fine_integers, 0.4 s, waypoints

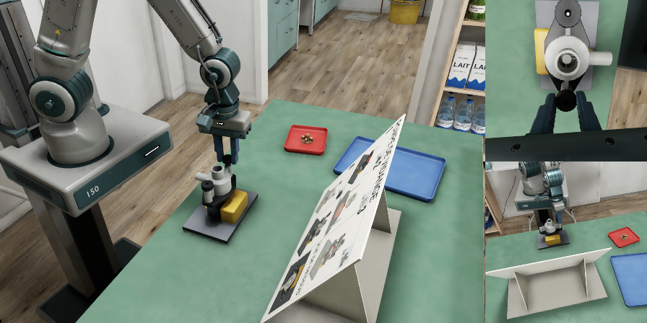R 417 153 140, 0 0 -100, -97 -26 0, 26. Camera 891 -442 674, -48 66 -59, 83 56 -4
41673,15252,14031,-24899,19142,61,2577

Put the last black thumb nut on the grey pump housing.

41616,15227,13673,-24885,19154,41,0
